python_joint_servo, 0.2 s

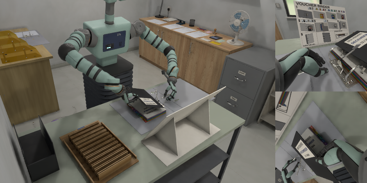R joints 91 63 -101 84 161 -52 113, 555 -143 919, 4 98 -21, -1 -21 -98, 0, tips 12 33 104, 17 44 104, 3 43 105. L joints 47 46 -49 90 68 -35 68, 575 91 836, -3 -71 -71, -100 3 0, 13, tips 13 -26 105, 18 -52 105, 4 -53 105. Torso joints 229. Base. Camera 1357 -791 1601, -66 54 -53, 62 79 3
right.servo_j([1.583, 1.100, -1.768, 1.472, 2.815, -0.908, 1.975])
right.gripper.move(0.000)
right.move_thumb(0.012, 0.033, 0.104)
right.move_index(0.017, 0.044, 0.104)
right.move_middle(0.003, 0.043, 0.105)
left.servo_j([0.817, 0.801, -0.849, 1.578, 1.191, -0.617, 1.180])
left.gripper.move(0.013)
left.move_thumb(0.013, -0.026, 0.105)
left.move_index(0.018, -0.052, 0.105)
left.move_middle(0.004, -0.053, 0.105)
torso.move(0.229)
base.move(0.000, 0.000, 0.000)

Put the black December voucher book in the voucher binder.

right.servo_j([1.561, 1.105, -1.749, 1.469, 2.828, -0.906, 1.949])
right.move_thumb(0.012, 0.051, 0.097)
right.move_index(0.016, 0.034, 0.100)
right.move_middle(0.004, 0.037, 0.102)
left.gripper.move(0.014)
left.move_thumb(0.012, -0.026, 0.105)
left.move_index(0.018, -0.052, 0.106)
